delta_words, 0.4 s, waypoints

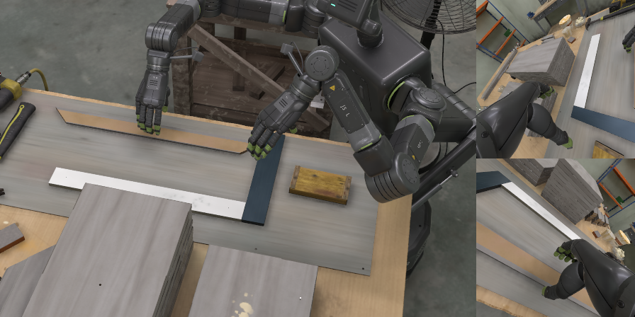R -177 1436 1386, 0 100 0, -22 0 -98, 71, tips 15 4 125, 21 90 126, 4 90 125, -13 91 121, -27 91 109. L 108 1253 1153, 0 100 0, 84 0 54, 96, tips 15 12 123, 21 -106 124, 4 -106 125, -13 -107 122, -28 -104 102. Camera 2299, 2 75 66, 100 -2 0

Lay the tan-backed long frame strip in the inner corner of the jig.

R left 19 down 19 away 5 tipaway 0 open 1t500500500i500500500m500500500r500500500l500502499 L right 0 tipaway 0
